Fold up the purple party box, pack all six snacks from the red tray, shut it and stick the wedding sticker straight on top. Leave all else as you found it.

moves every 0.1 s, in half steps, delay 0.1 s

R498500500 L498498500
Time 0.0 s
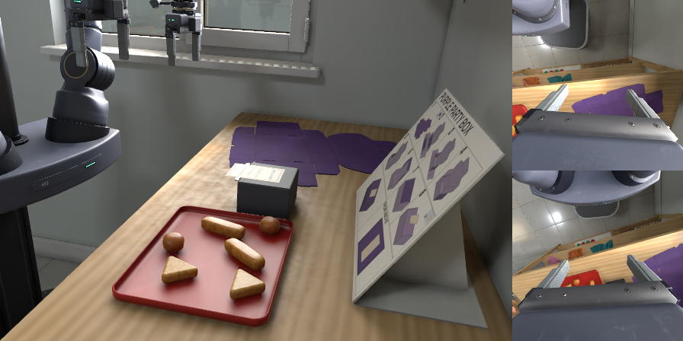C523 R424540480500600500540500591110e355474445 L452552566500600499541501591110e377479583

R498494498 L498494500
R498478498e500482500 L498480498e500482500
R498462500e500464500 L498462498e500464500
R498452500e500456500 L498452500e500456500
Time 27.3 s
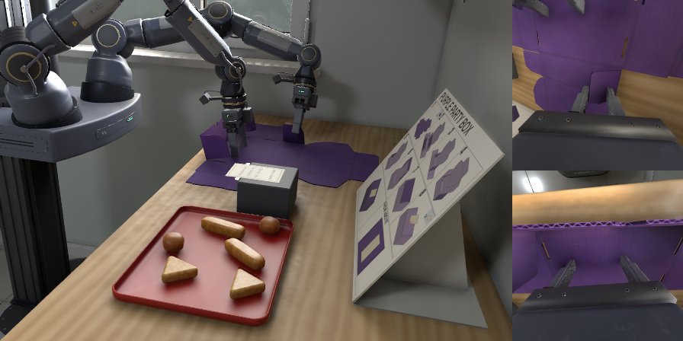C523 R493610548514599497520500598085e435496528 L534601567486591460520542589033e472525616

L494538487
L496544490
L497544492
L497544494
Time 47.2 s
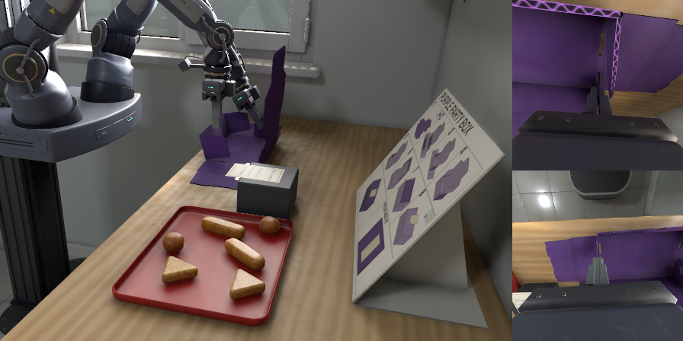C523 R478588526501600500517500599000e421478507 L510602583553584489519501598003e442484577

R509520494
R518514497
R517514495
R516516497
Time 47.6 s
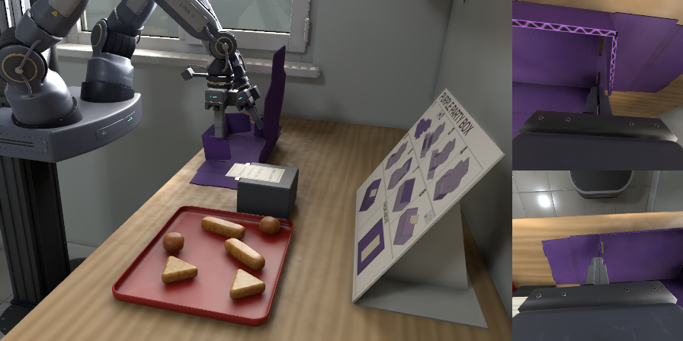C523 R481592525500600500517500599000e424481507 L510602583553584489519501598003e442484577

R510514498
R504510499
hold
hold
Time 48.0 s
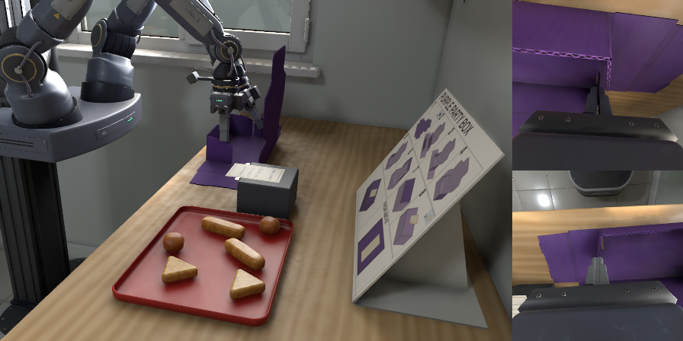C523 R484594524501600500517500599000e427484507 L510602583553584489519501598003e442484577

R492502501
R488488504
R485472505
R485464505
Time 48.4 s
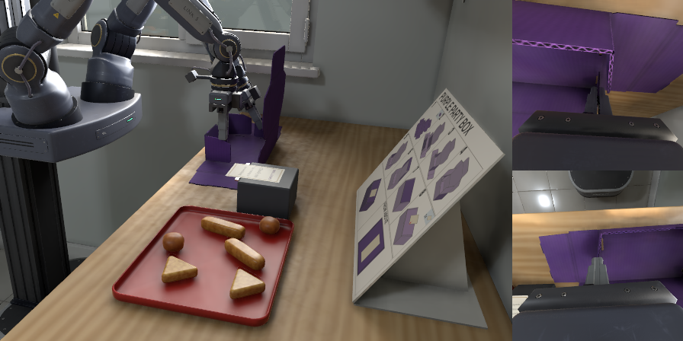C523 R483592525500600500517500599000e426483507 L510602583553584489519501598003e442484577

R485464505
R490478502
R496492501
hold
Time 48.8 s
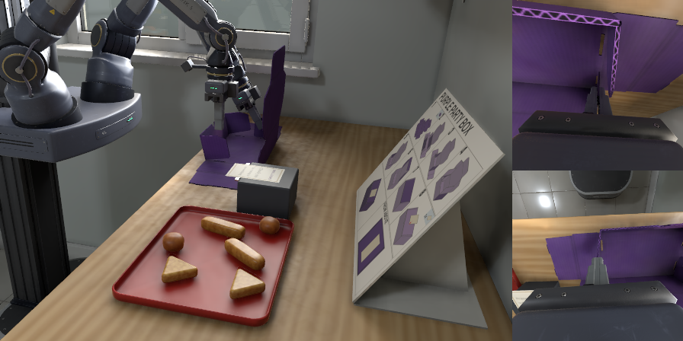C523 R480587525500600500517500599000e422479506 L510602583553584489519501598003e442484577

R498500500
R500500498500500498500 L498502502502500502490
R508500489501502482500
R523498478500502464500
R535496464501502445500 L498504502500500500500
